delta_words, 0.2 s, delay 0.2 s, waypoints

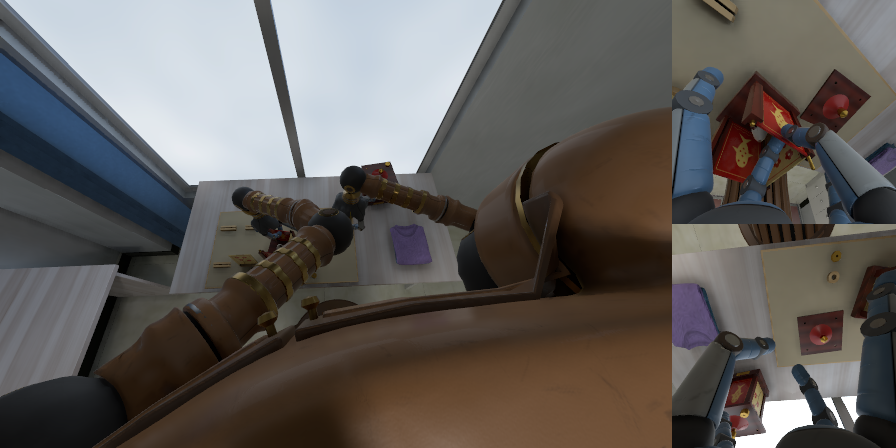R 51 837 419, 0 100 0, -67 0 74, 42, tips 0 -31 179, 142 0 161, 0 31 179, -146 0 158. L -260 939 420, 21 98 0, 15 -3 99, 0, tips 0 7 178, 115 0 177, 0 -9 178, -116 0 177. Camera 1847, 0 90 44, 100 0 0

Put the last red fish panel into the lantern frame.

R up 1 tipaway 0 open 1t500500500i504500496m500499500 L down 2t500487492i500500500m500522485r499500499
